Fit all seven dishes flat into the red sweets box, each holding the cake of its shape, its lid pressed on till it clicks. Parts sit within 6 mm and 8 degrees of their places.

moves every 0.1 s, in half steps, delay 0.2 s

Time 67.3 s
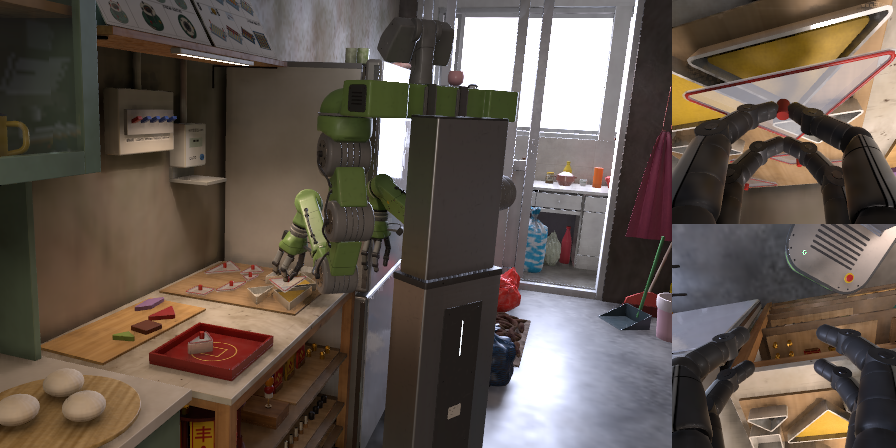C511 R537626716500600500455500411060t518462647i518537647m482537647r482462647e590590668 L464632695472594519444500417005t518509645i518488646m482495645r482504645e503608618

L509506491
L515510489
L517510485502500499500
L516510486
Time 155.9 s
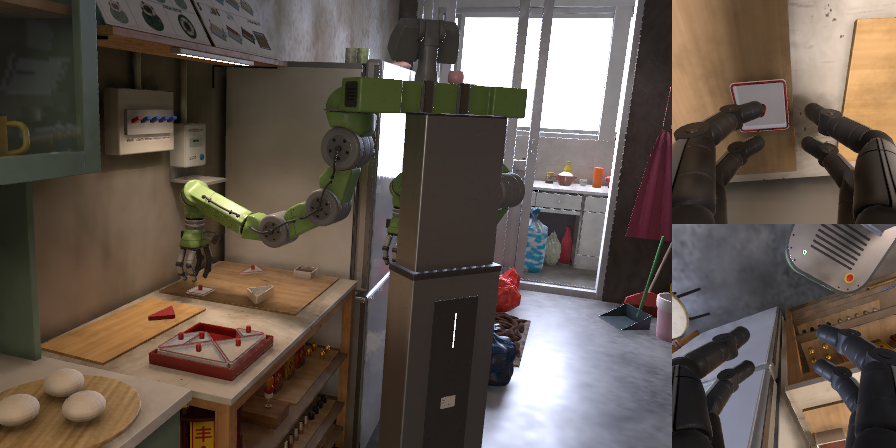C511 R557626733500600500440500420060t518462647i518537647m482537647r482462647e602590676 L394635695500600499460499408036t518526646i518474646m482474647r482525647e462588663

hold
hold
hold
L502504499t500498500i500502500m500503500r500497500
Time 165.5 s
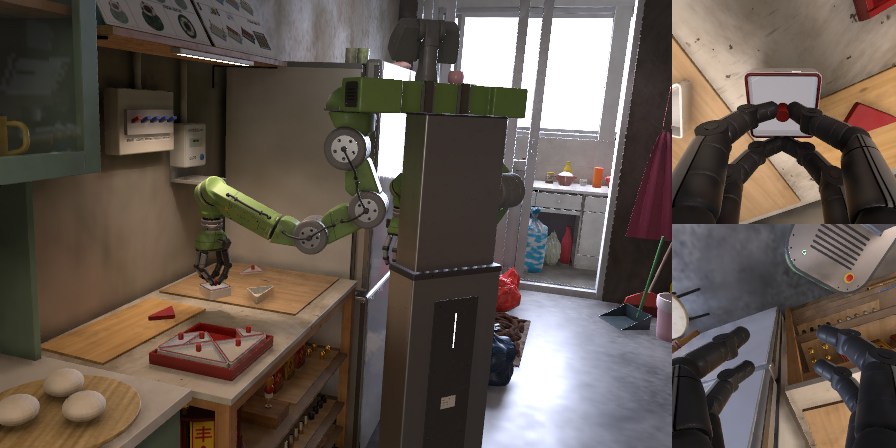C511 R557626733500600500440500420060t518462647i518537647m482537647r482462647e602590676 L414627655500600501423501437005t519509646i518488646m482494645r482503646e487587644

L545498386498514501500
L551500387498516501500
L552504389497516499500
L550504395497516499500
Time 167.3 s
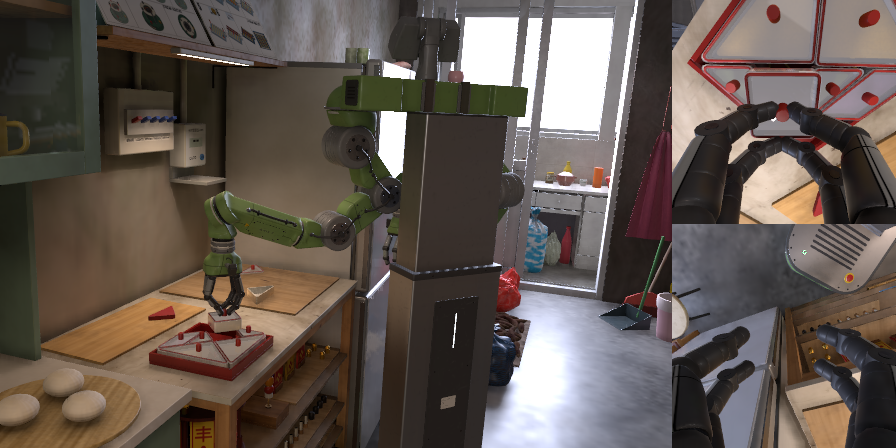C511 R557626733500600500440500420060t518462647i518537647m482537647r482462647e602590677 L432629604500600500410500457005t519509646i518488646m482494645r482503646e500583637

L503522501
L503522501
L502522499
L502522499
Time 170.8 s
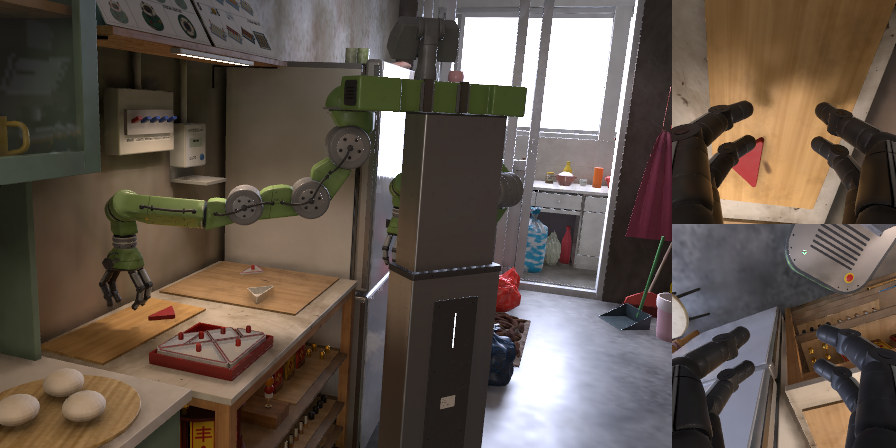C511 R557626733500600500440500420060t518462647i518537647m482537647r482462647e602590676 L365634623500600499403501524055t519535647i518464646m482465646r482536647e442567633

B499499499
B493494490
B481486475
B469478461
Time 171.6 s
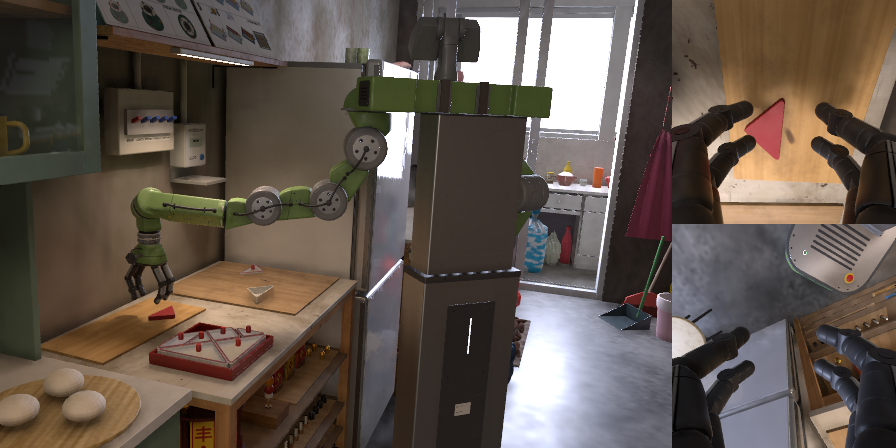C511 R583626725500600500431500428060t518462647i518537647m482537647r482462647e618590664 L379633639499600500406499535055t519535647i518464646m482465646r482536647e455567638

hold
hold
hold
hold
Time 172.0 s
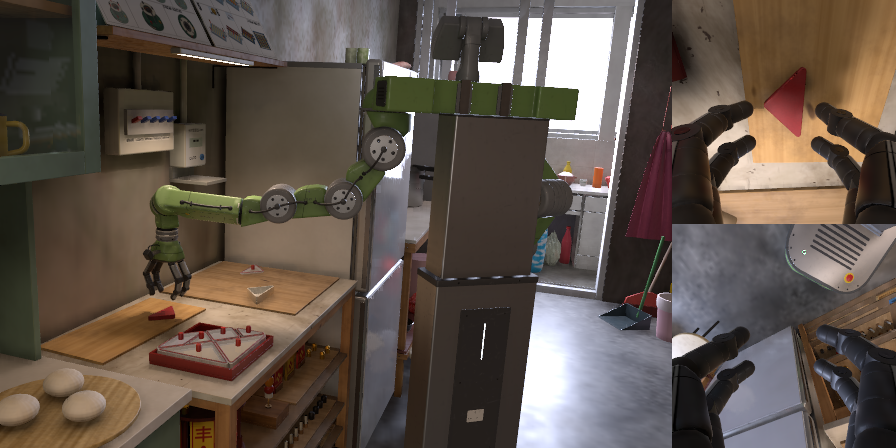C511 R593626720499600500428500431060t518462647i518537647m482537647r482462647e627590657 L385633644499600500408500540055t519535647i518464646m482465646r482536647e462567641

hold
hold
hold
hold
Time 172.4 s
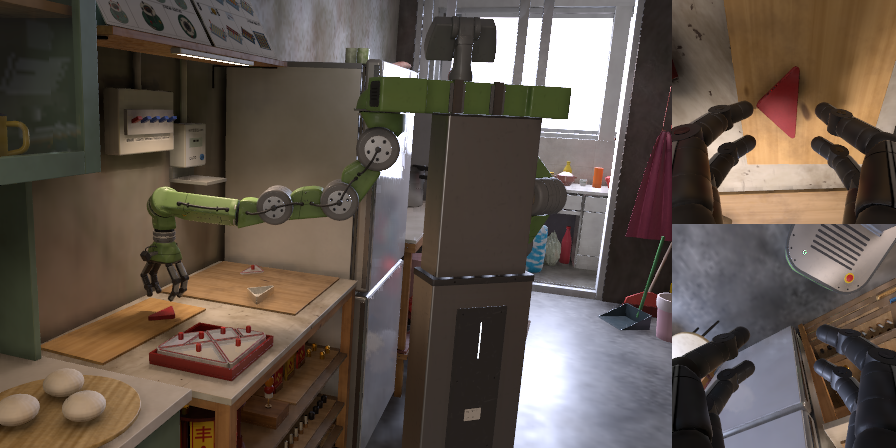C511 R592626720500600500428500431060t518462647i518537647m482537647r482462647e627590657 L385633645499600500408500540055t519535647i518464646m482465646r482536647e462567641

L496502502
hold
L504504500
L505516497
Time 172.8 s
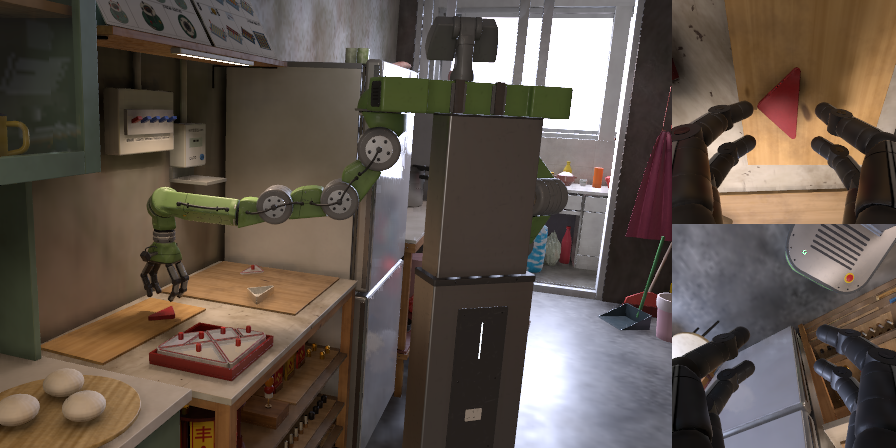C511 R592626720500600500428500431060t518462647i518537647m482537647r482462647e627590657 L384634645500600500408500540055t519535647i518464646m482465646r482536647e462567641

L503536496
L499556498
L500556500
L500538500500500500500
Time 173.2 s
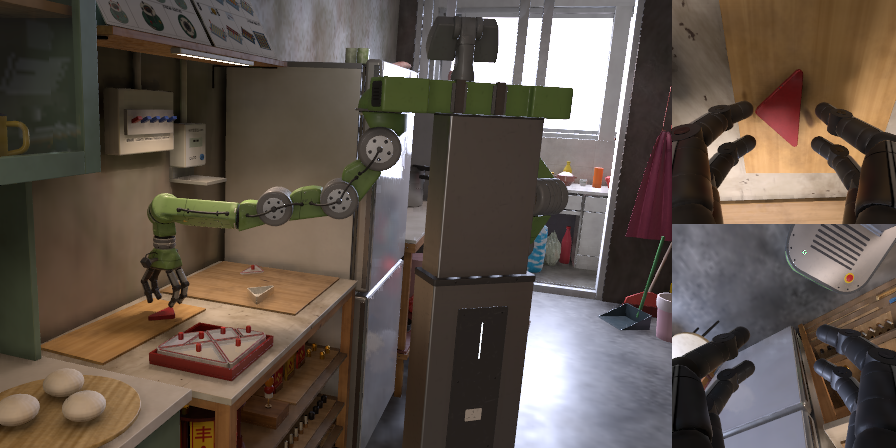C511 R592626720500600500428500431060t518462647i518537647m482537647r482462647e627590657 L385640644500600500408500540055t519535647i518464646m482465646r482536647e461568641

L502518499
hold
hold
hold
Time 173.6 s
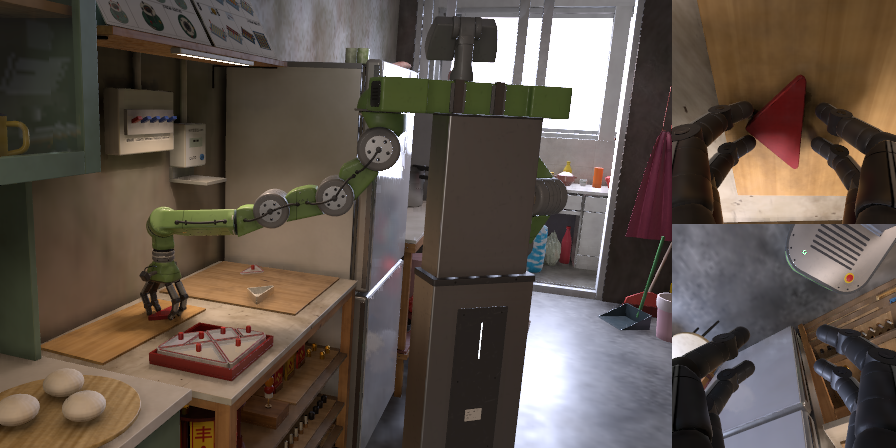C511 R592626721500600500428500431060t518462647i518537647m482537647r482462647e627590657 L384648645501600500408501540055t519535647i518464646m482465646r482535647e460570641

Lt500499500i500501500m500501500r500499500
Lt500493500i500506500m500507500r500493500
Lt500488500i500512500m500512500r500488500
Lt500488500i500512500m500512500r500488500
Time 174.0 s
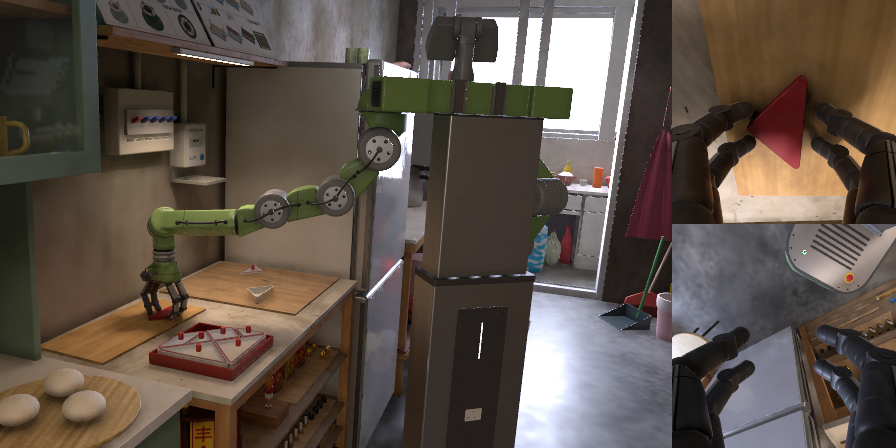C511 R592626721500600500428500431060t518462647i518537647m482537647r482462647e627590657 L384648644500600500408500540054t519535647i518465646m482465646r482535647e460570641

Lt500494500i500510500m500506500r500490500
Lt500498500i500501500m500501500r500499500
Lt500494498i500507498m500508498r500493498
Lt500489496i500513495m500515495r500486495
Lt500487495i500517494m500518494r500482494
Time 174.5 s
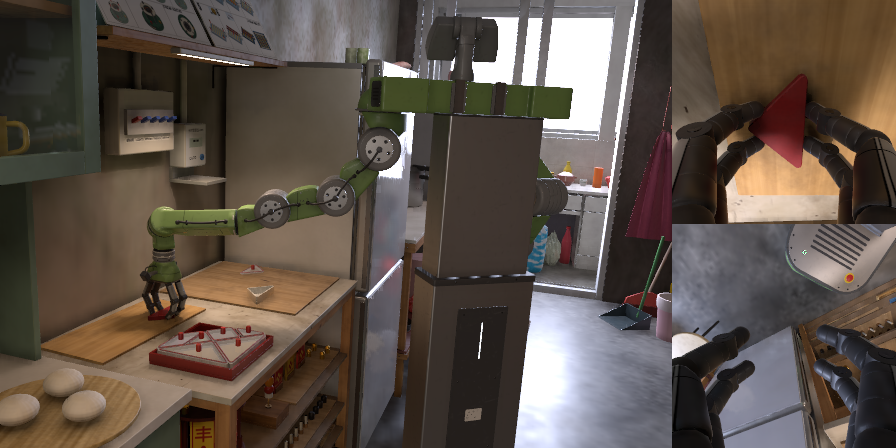C511 R592626721500600500428500431060t518462647i518537647m482537647r482462647e627590657 L384647644500600500408500540036t519525647i518473647m482473647r482527647e460570641

L502490499t500488496
L502480499r500484495
L505464502500494500500
L512448507500486500500
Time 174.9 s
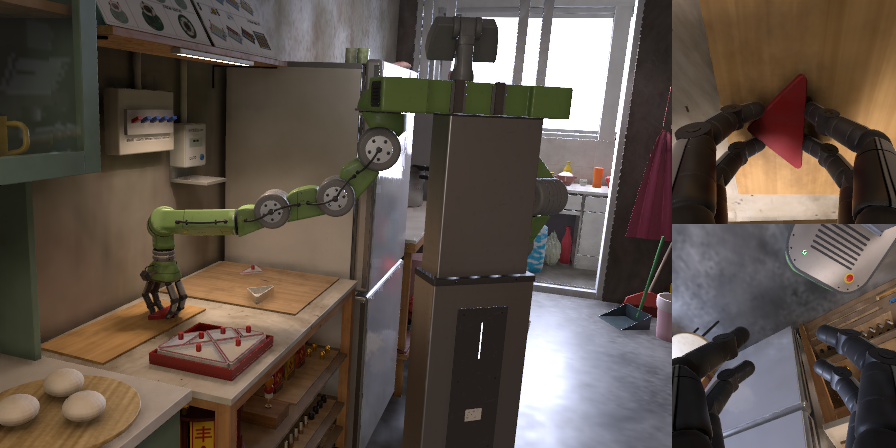C511 R592626721500600500428500431060t518462647i518537647m482537647r482462647e627590657 L384647644500600500408500540033t519524646i518475646m482475646r482525646e460570641

L524448518500464500500
L541464530500440500500
L551480538500426500500
L553492541502420499500
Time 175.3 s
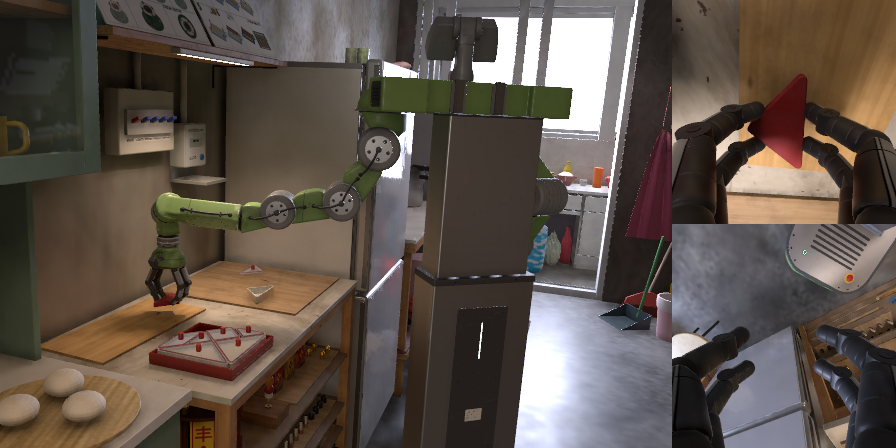C511 R592626720500600500428500431060t518462647i518537647m482537647r482462647e627590657 L388637647500600500402500521033t519524646i518475646m482475646r482525646e464570641

L553498541501418497500
L553500541501416497500
L553500541499416498500
L555500541499418498500
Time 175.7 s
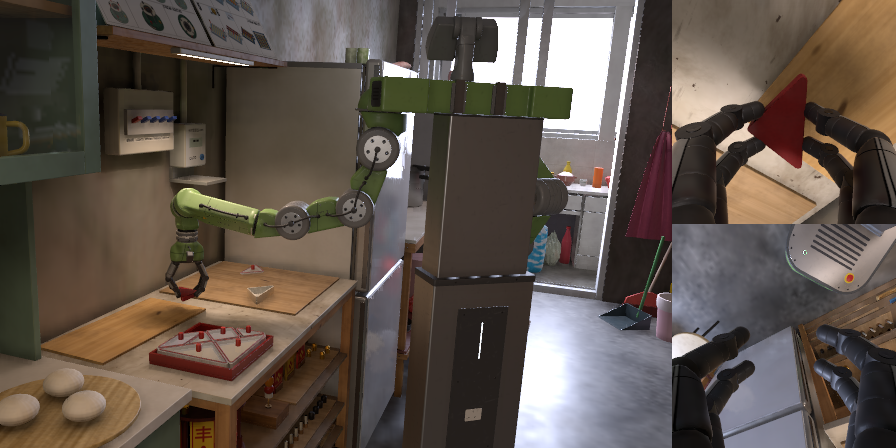C511 R592626721500600500428500431060t518462647i518537647m482537647r482462647e627590657 L399636656500600500407500462033t519524646i518475646m482475646r482525646e474578645

L555500541502418499500
L553498541502418499500
L553498541499418498500
L553500541499418498500
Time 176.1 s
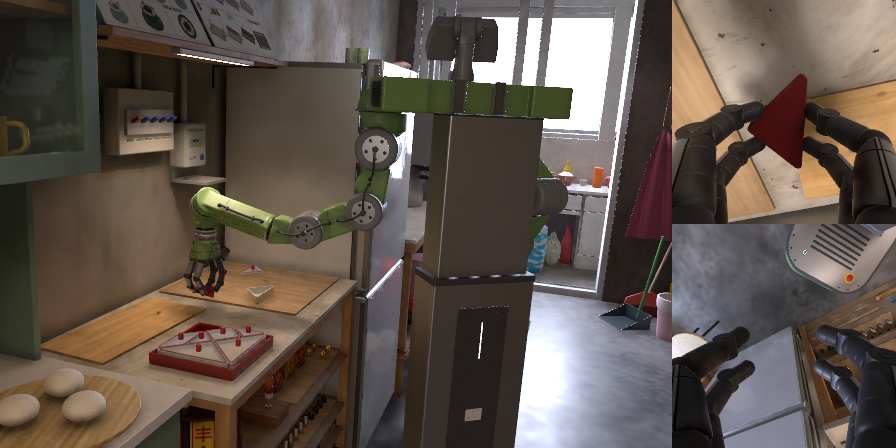C511 R592626721500600500428500431060t518462647i518537647m482537647r482462647e627590657 L410636665499600500448500415033t519524646i518475646m482475646r482525646e483585647

L553500541502418499500
L553498541502418499500
L554498539502418499500
L552498540500418500500
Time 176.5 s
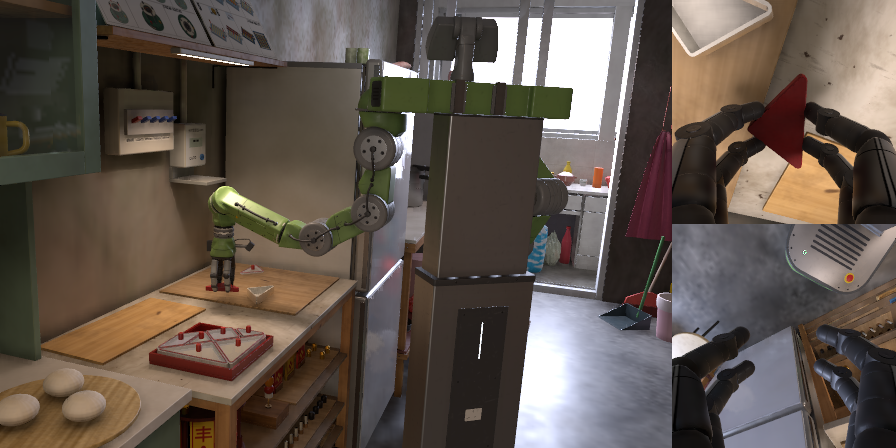C511 R592626721500600500428500431060t518462647i518537647m482537647r482462647e627590657 L421636675500600500508500400033t519524646i518475646m482475646r482525646e491590649

L553498541500418500500
L553498541502418499500
L552500540502420499500
L548500537502426499500
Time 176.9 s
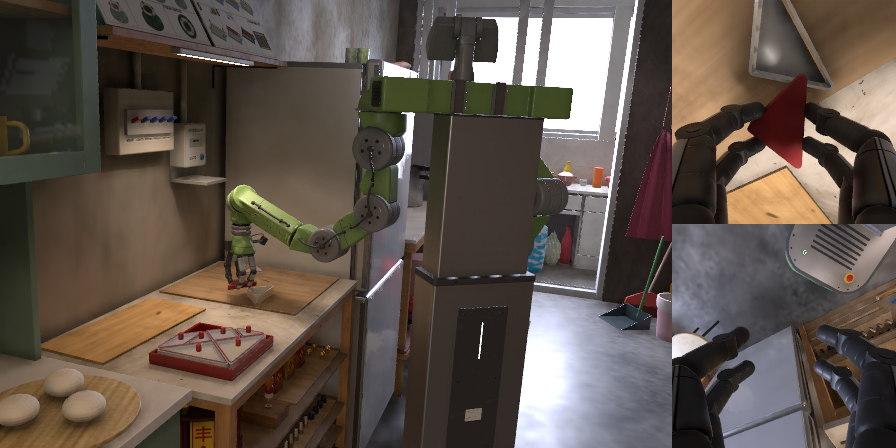C511 R592626721500600500428500431060t518462647i518537647m482537647r482462647e627590657 L433636684499600500564500423033t519524646i518475646m482475646r482525646e498595651

L537498527502442499500
L523498516499464498500
L512498507499484498500
hold
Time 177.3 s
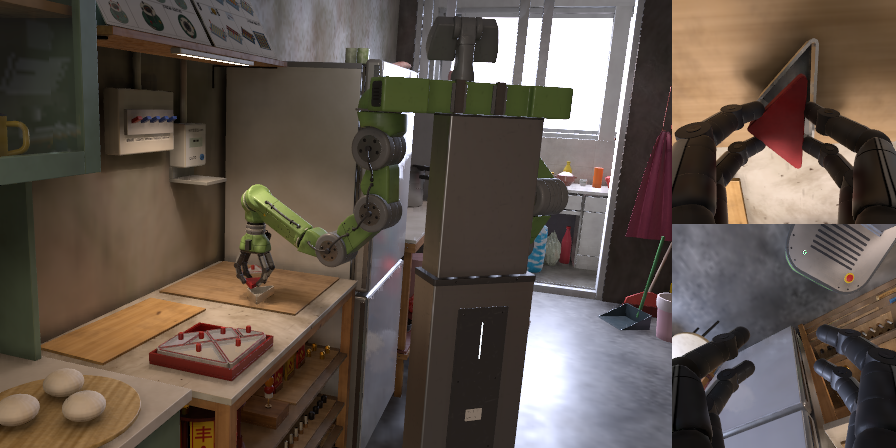C511 R592626721500600500428500431060t518462647i518537647m482537647r482462647e627590657 L441636691499600500592501460033t519524646i518475646m482475646r482525646e503598652

L501498497502500499500
L501498497
hold
L503500501
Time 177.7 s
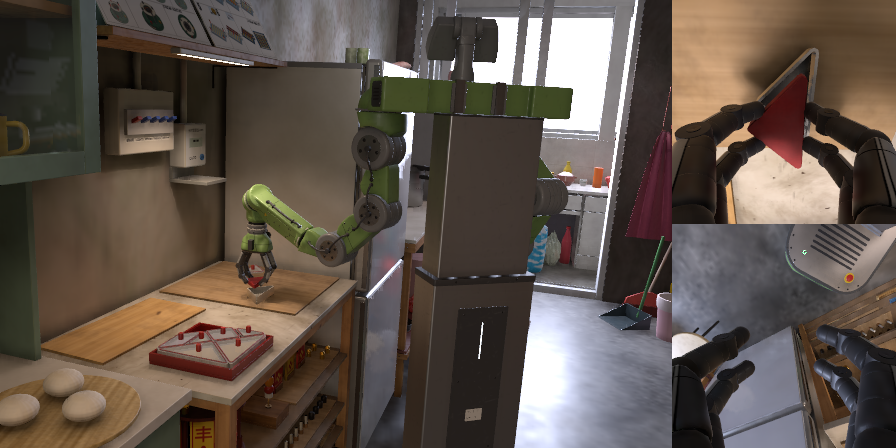C511 R592626721500600500428500431060t518462647i518537647m482537647r482462647e627590657 L442636692500600500594500467033t519524646i518475646m482475646r482525646e504598652

L505504502
L510508502500502500500
L512514503501504502500
L512516506
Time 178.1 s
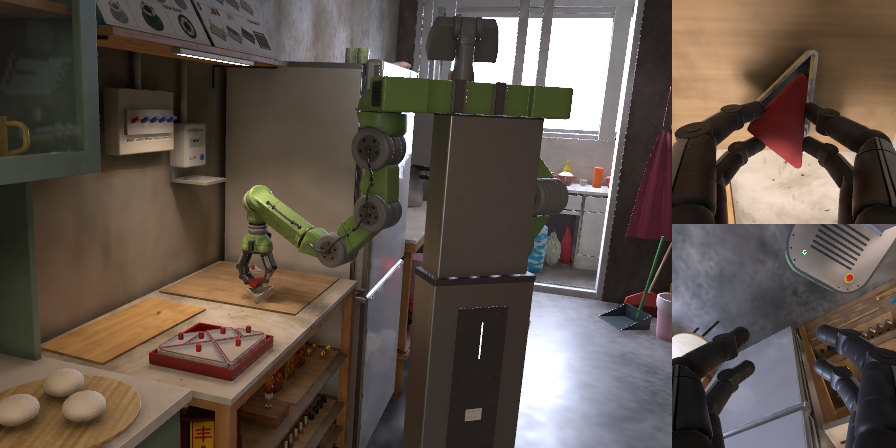C511 R592626721500600500428500431060t518462647i518537647m482537647r482462647e627590657 L443637692500600500594500467033t519524646i518475646m482475646r482525646e504598652

L511518504500502500500
L505514502
L502508499
hold
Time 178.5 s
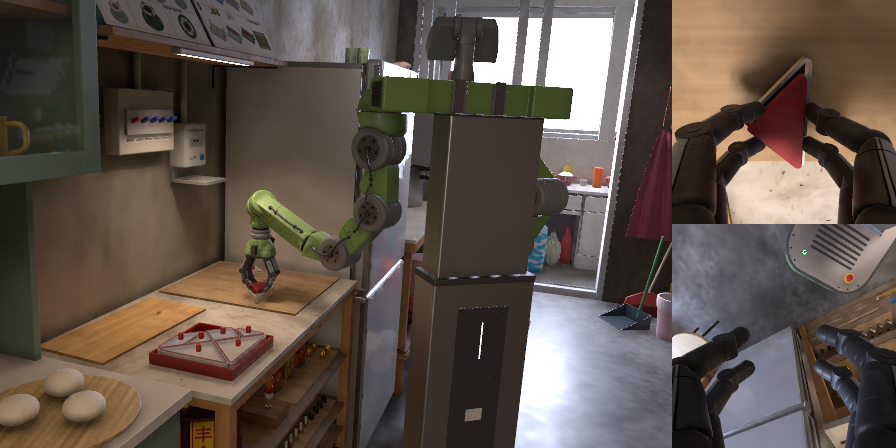C511 R592626721500600500428500431060t518462647i518537647m482537647r482462647e627590657 L445641693500600500594500465033t519524646i518475646m482475646r482525646e506601652

L503500496
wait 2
Lt500490497i500514496m500515496r500486496
Lt500495499i500507499m500507499r500494499
L502498499t500501500i500499500m500499500r500501500
Lt500501500
Lt500501500i500498500m500498500r500501500
L500498500t500502500i500498500m500498500r500501500
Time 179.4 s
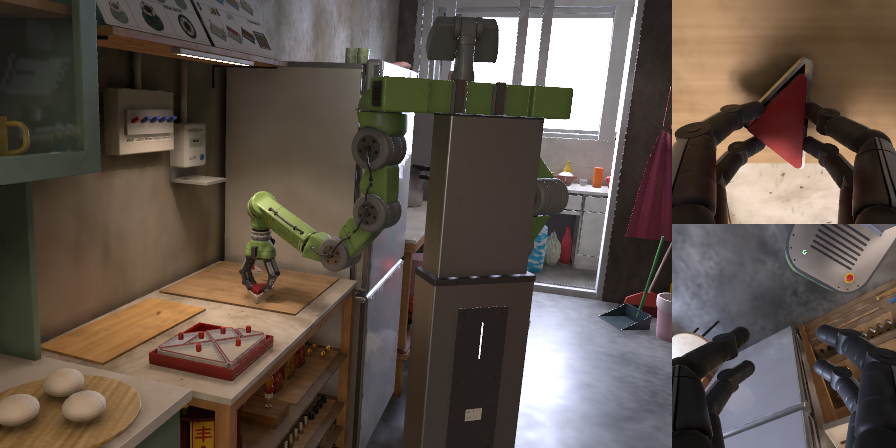C511 R592626721500600500428500431060t518462647i518537647m482537647r482462647e627590657 L445641693500600500594500465034t519524647i518474646m482474646r482525646e506601652

L498492510498506501500t500504500i500496500m500496500r500503500
L494484525496516502500t500508500i500492500m500491500r500507500
L488472554493534503500i500494500m500494500
Re500502500 L481464582492550506500i500497500e465458556
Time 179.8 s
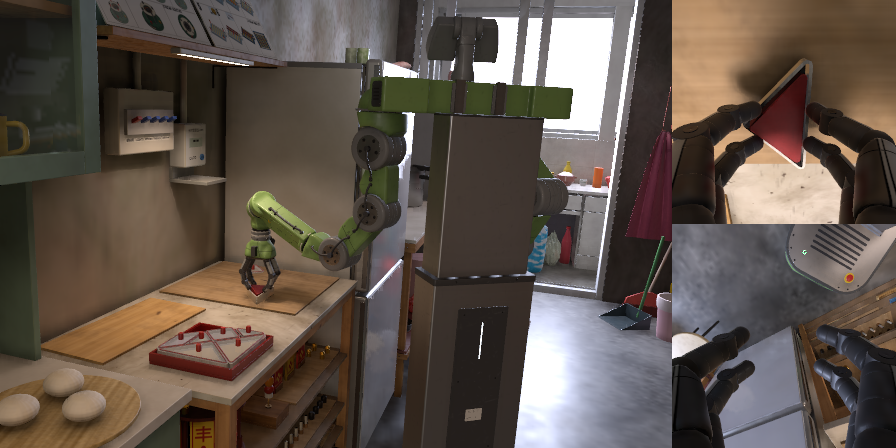C511 R592626721500600500428500431060t518462647i518537647m482537647r482462647e627590657 L445641694500600500593500463040t519528647i518471646m482472646r482528646e506601652

L477468597491560509500
L477476601490564511500
L478486603493564512500
L476494604494564512500
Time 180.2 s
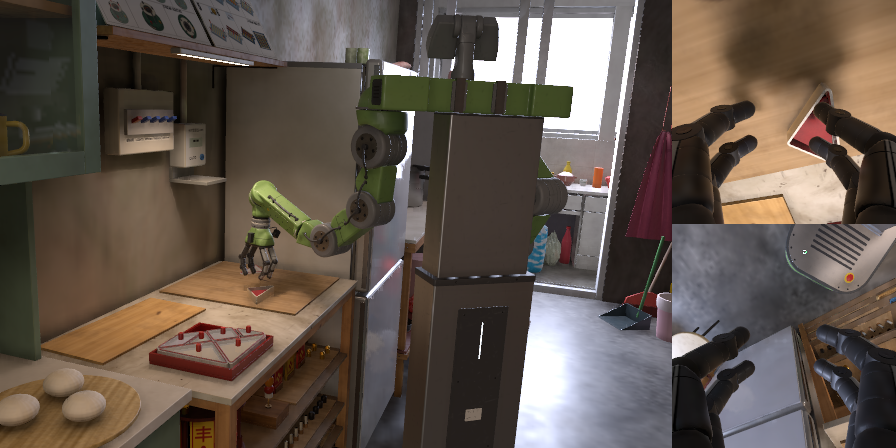C511 R592626721500600500428500431060t518462647i518537647m482537647r482462647e627590657 L441635710495600494575500434052t519534647i518466646m482466646r482534646e499593664

L477498601495564513500
L477498601496566515500
L477498601501566515500
L477496601503564516500
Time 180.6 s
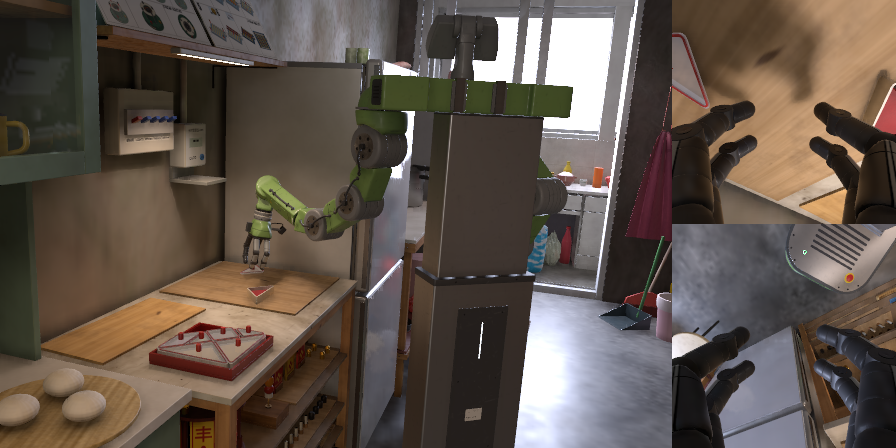C511 R592626721500600500428500431060t518462647i518537647m482537647r482462647e627590657 L435633733483598492535499407052t519534647i518466646m482466646r482534646e494586679

L477498597503562516500
L478498588505558515500
L485498562505542511500
L492498535505524506500
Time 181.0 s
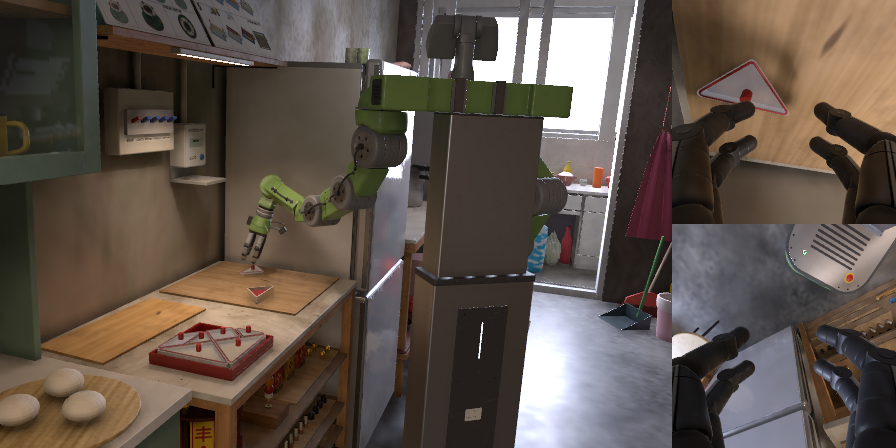C511 R592626721500600500428500431060t518462647i518537647m482537647r482462647e627590657 L429633755471596502488499401052t519534647i518466646m482466646r482534646e491577690

L498498514
L501498502503504501500
hold
hold
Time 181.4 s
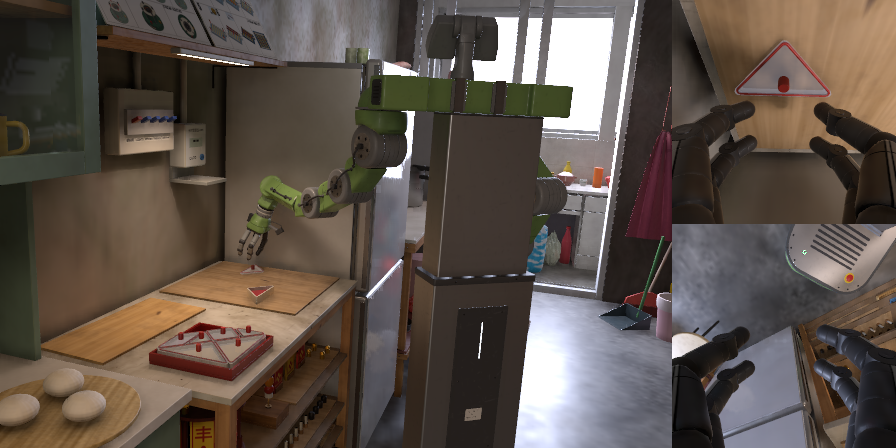C511 R592626721500600500428500431060t518462647i518537647m482537647r482462647e627590657 L427633765468594511468500405052t519534647i518466646m482466646r482534646e490573694

L499504498t500497500i500502500m500502500r500497500
L499510498t500495500i500505500m500505500r500495500
L501520497t500495500
L501528497t500495500i500505500m500505500r500495500
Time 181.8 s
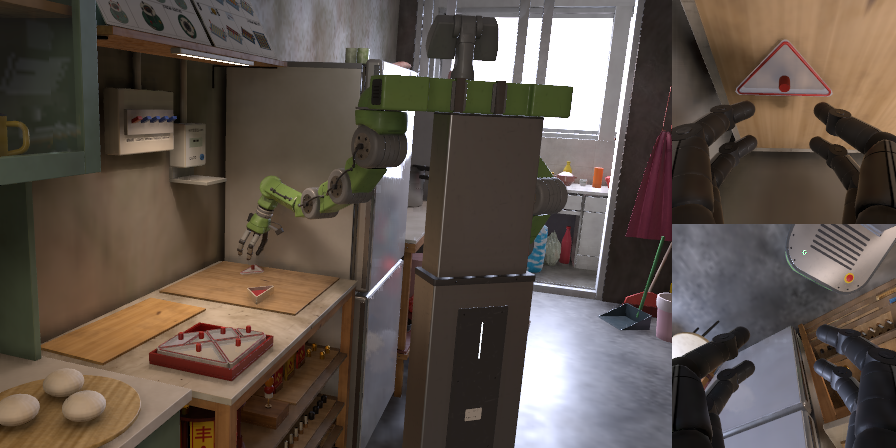C511 R592626721500600500428500431060t518462647i518537647m482537647r482462647e627590657 L427633765468594511467500406052t519534647i518466646m482466646r482534646e490574694

L501534497t500494500i500504500m500505500r500495500
L502530499t500495500i500505500m500505500r500495500
L504522498t500495500i500504500m500505500r500495500
L502514499t500494500i500504500m500504500r500495500
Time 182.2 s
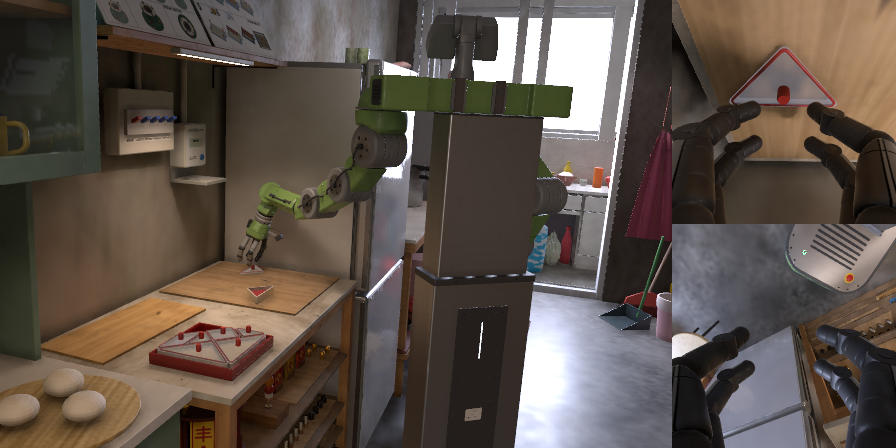C511 R592626721500600500428500431060t518462647i518537647m482537647r482462647e627590657 L427639765468594511467500406041t519528647i518471646m482471646r482528646e489574694

Lt500495500i500504500m500504500r500495500
Lt500495500i500504500m500504500r500495500
Lt500494500i500504500m500504500r500495500
Lt500494500i500504500m500504500r500495500
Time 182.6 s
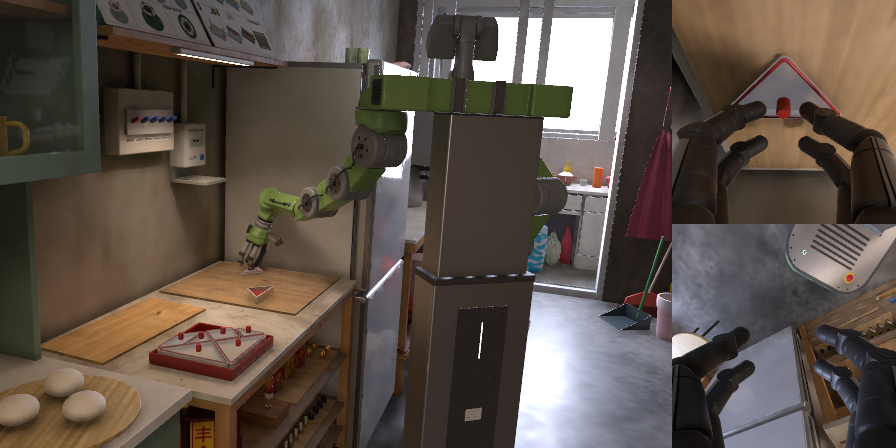C511 R592626721500600500428500431060t518462647i518537647m482537647r482462647e627590657 L427644765468594511467500406028t519520647i518477646m482477646r482522646e489573695

Lt500494499i500504500m500504500r500495500
Lt500494499i500504500m500504500r500495500
Lt500494500i500504500m500504500r500495500
Li500504500m500504500r500495500
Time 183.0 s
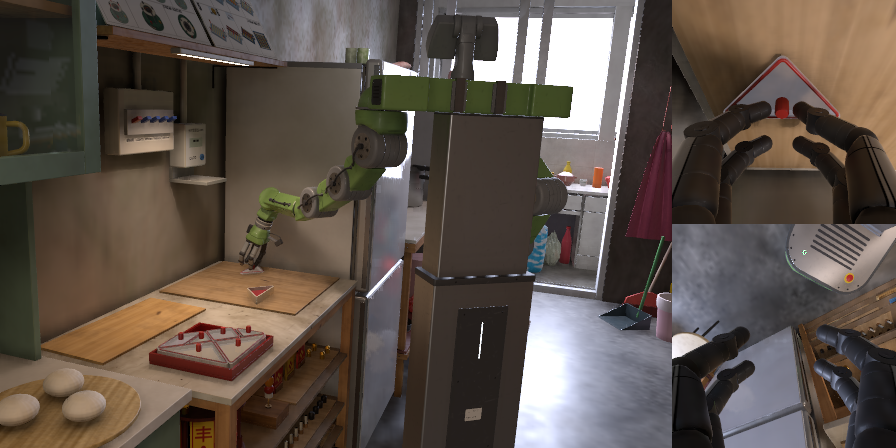C511 R592626721500600500428500431060t518462647i518537647m482537647r482462647e627590657 L427644765468594511467500406017t519514647i518481646m482482646r482516646e489573695

Lt500501500i500504500m500504500r500495500
Li500499500m500504500r500495500
Li500499500m500504500r500495500
Lm500504500r500495500
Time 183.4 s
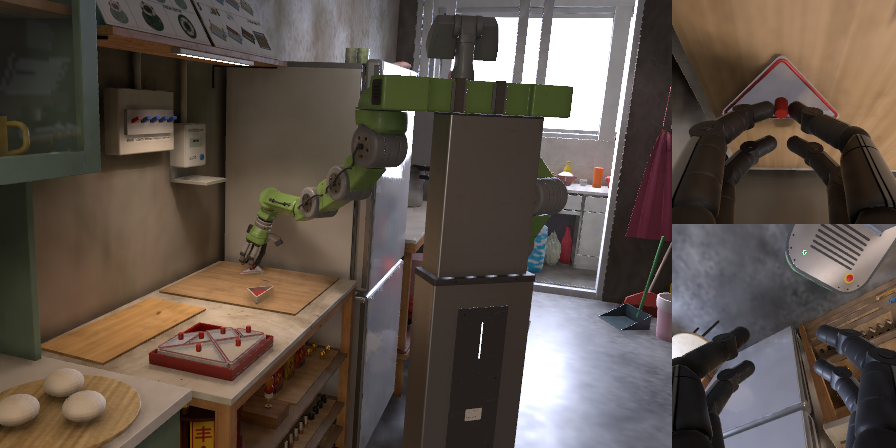C511 R592626721500600500428500431060t518462647i518537647m482537647r482462647e627590657 L427644765468594511467500406011t519511647i518484647m482486646r482510647e489573695

Lm500505500
Lm500505500
Lm500505500
Lt500494498i500509497m500508496r500491496
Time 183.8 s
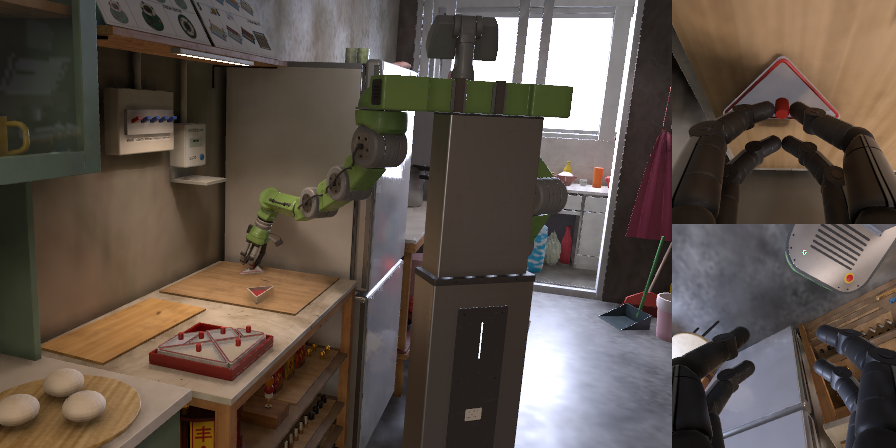C511 R592626721500600500428500431060t518462647i518537647m482537647r482462647e627590657 L427644765468594511467500406012t519512646i518484647m482491647r482505647e489573695

L503498496t500486494i500520491m500519489r500479488
Lt500485493i500522490m500521488r500477487
L501498497t500486493r500477487
Lt500486493i500522490m500521488r500477487
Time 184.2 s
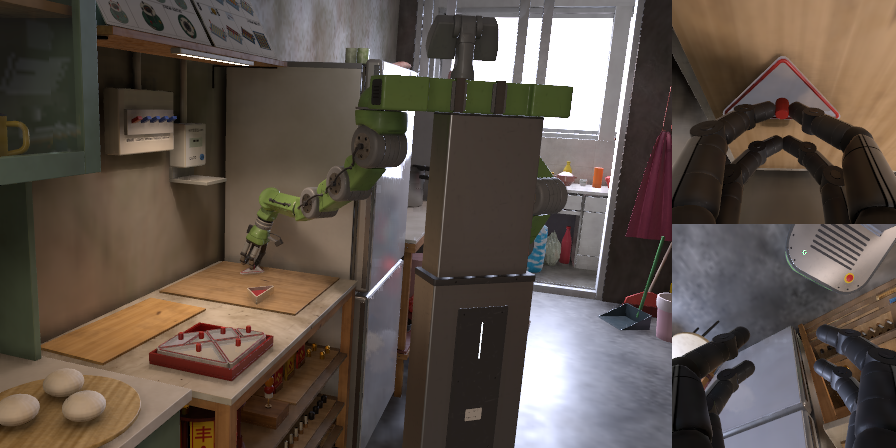C511 R592626721500600500428500431060t518462647i518537647m482537647r482462647e627590657 L427644765468594511467500406008t519510646i518486646m482493646r482504647e489574694

Lt500485493i500523490m500522488r500476486
Lt500485492i500524489m500523487r500475485
L503492496t500484492i500525488m500524486r500474484
L503484496t500483491m500525485
L502470495501504502500t500482491i500526487m500526485r500472483
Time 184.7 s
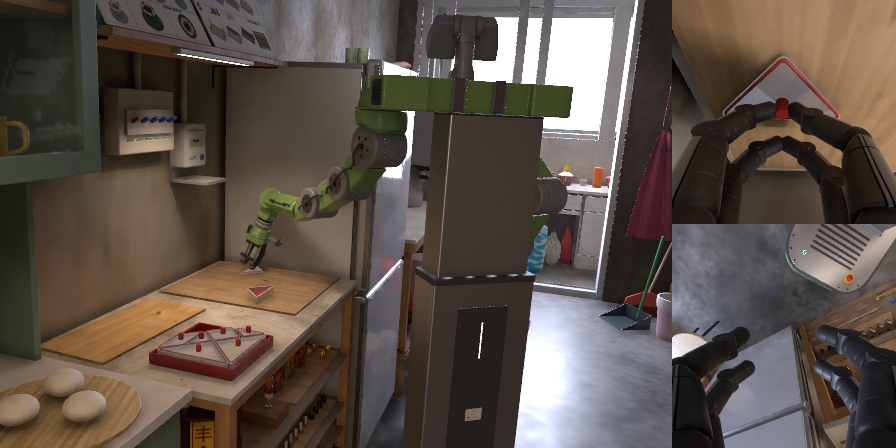C511 R592626721500600500428500431060t518462647i518537647m482537647r482462647e627590657 L427644765468594511467500406007t519509646i518486646m482494646r482504646e489574694

L504452489500512500500t500481490i500527486m500527484r500472482
L509452472500530500500t500480489i500529484m500529482r500469480
L513462452500552500500t500477487i500533481m500533478r500466476
L517480439500570500500t500474484i500537477m500536474r500463472
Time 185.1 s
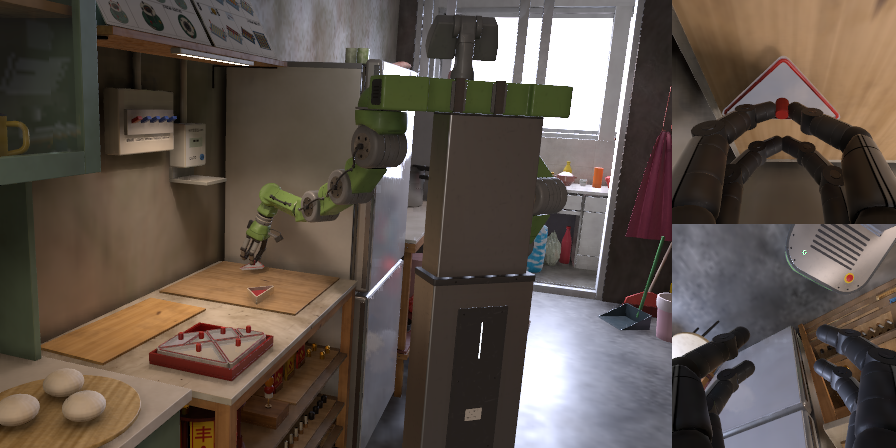C511 R592626721500600500428500431060t518462647i518537647m482537647r482462647e627590657 L427638764468594513463500407007t519509646i518486646m482494646r482503646e490576692

L518490434500578500500t500472482i500540473m500539470r500460468
L518498432497580499500t500471481i500542471m500541468r500459466
L518500432497580499500
L518500432500582500500
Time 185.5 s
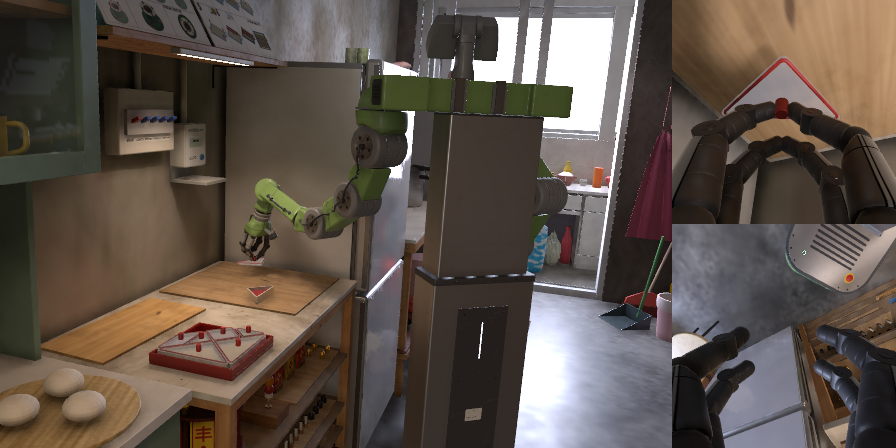C511 R592626720500600500428500431060t518462647i518537647m482537647r482462647e627590657 L430632753478594527424501435006t519509645i518486646m482494646r482503646e493587678

L518500434500582500500
L518500434499582498500
L519500433499582498500
L519498433499582498500
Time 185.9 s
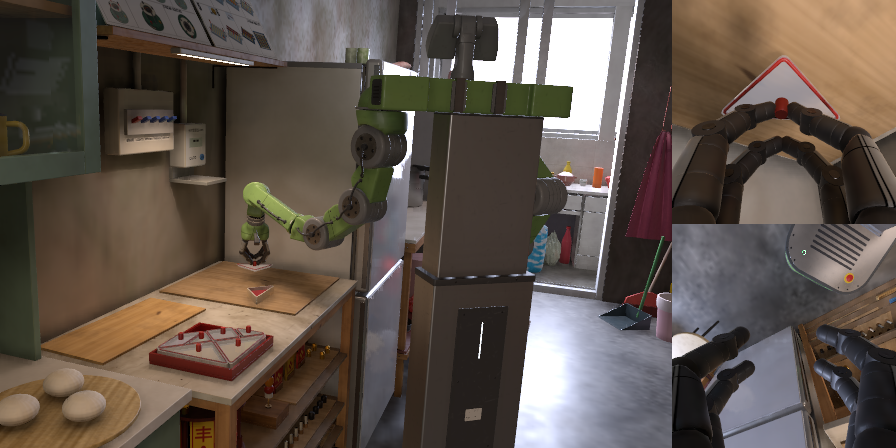C511 R592626721500600500428500431060t518462647i518537647m482537647r482462647e627590657 L434632738496594534401499490006t519508645i518486645m482494646r482503646e494591667

L519500433499582498500
L518500434500582500500
L518500436498582501500
L520498435497582499500
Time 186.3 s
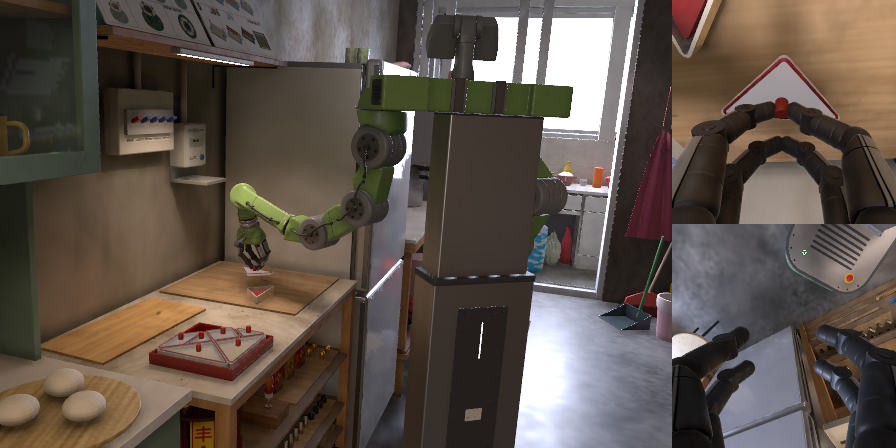C511 R592626721500600500428500431060t518462647i518537647m482537647r482462647e627590657 L438632726514594531409500542006t519508645i518486645m482494646r482503646e491589662

L520498435497580499500
L521500437499582498500
L521500437499582498500
L521498437497580499500
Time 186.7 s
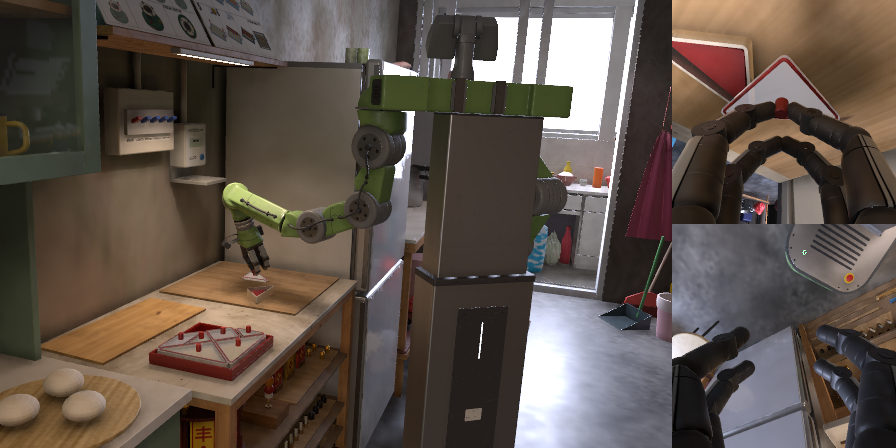C511 R592626721500600500428500431060t518462647i518537647m482537647r482462647e627590657 L443633710530594515456499590006t519508645i518486645m482494646r482503646e489583660

L522498439497578499500
L518498449497564499500
L511500468498542501500
L508500483498522501500
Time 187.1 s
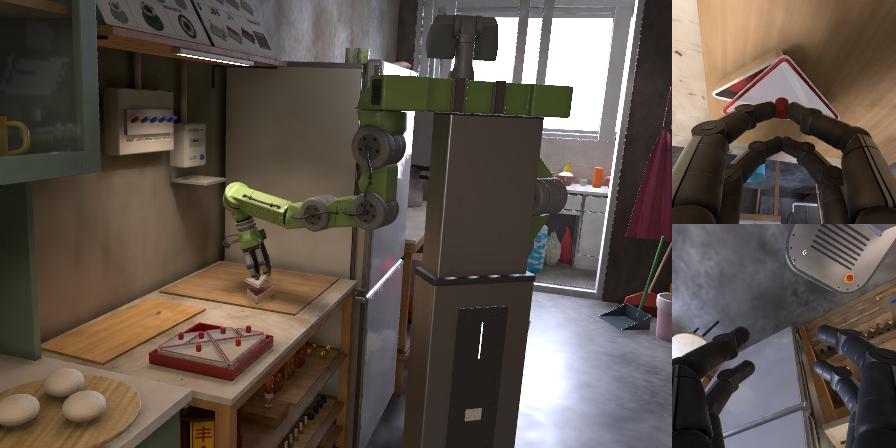C511 R592626721500600500428500431060t518462647i518537647m482537647r482462647e627590657 L447633696534594496514499599006t519508645i518486645m482494646r482503646e492574659

L506500493499508498500t500474484i500539475m500538472r500461470
L501498497t500480489i500532482m500531480r500468478
Lt500486493i500524489m500523487r500476486
Lt500488494i500521490m500520489r500479488
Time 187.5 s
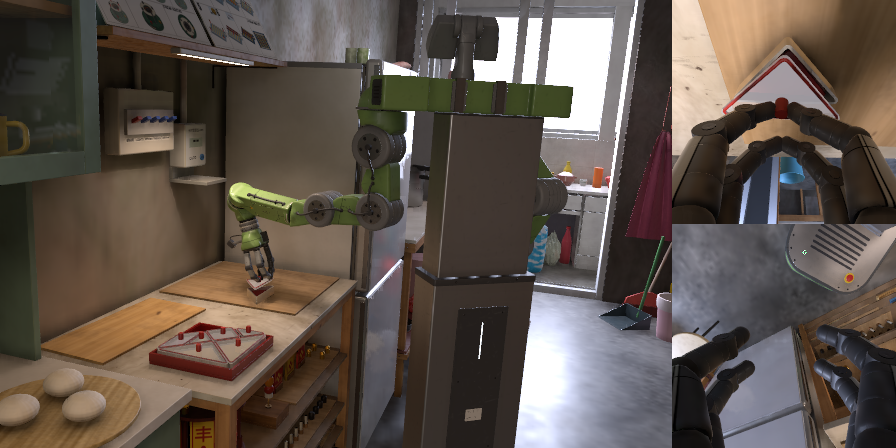C511 R592626721500600500428500431060t518462647i518537647m482537647r482462647e627590657 L449633691532594488534500594006t519508645i518486645m482494646r482503646e494572658

L504500498498498501500
L505506502498496501500t500487494i500521491
L504510505500494500500
L504512503501494502500
